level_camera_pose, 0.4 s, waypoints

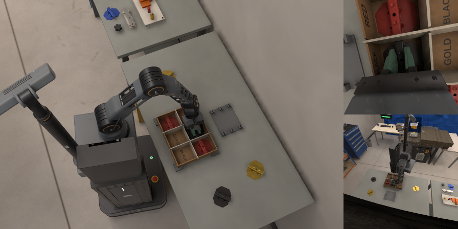R 152 1583 581, 23 81 -53, -92 0 -39, 20. Base. Camera 1613, 2 92 39, 100 -2 0
R538896395523581447408500461020 B500500500

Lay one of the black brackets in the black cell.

R538896395523581447408500461032
